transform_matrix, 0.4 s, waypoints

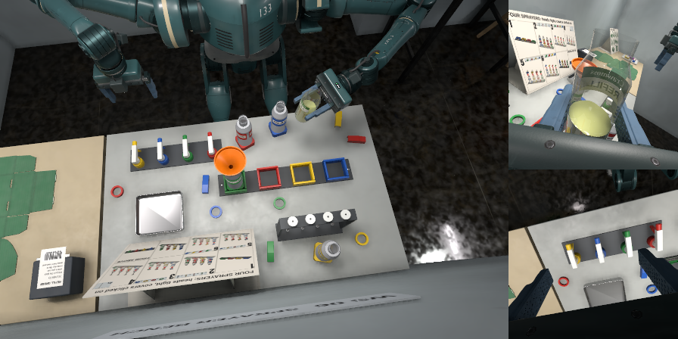R 287 -346 287, 0 0 -100, 0 100 0, 110. L 397 133 290, 37 -92 -14, -91 -39 16, 49. Base. Camera 826 -51 1021, -34 3 -94, 13 99 -1
right matrix: -1.000 0.000 0.000 0.287 0.000 1.000 -0.001 -0.346 0.000 -0.001 -1.000 0.287; gripper: 0.110
left matrix: 0.198 -0.906 0.373 0.397 -0.068 -0.392 -0.917 0.133 0.978 0.156 -0.139 0.290; gripper: 0.049
base: 0.000 0.000 0.000

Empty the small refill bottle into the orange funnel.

right matrix: -1.000 0.000 0.000 0.287 0.000 1.000 0.000 -0.346 0.000 0.000 -1.000 0.287
left matrix: 0.311 -0.896 0.318 0.399 -0.040 -0.347 -0.937 0.063 0.950 0.279 -0.143 0.290; gripper: 0.040
base: -0.001 0.000 0.000
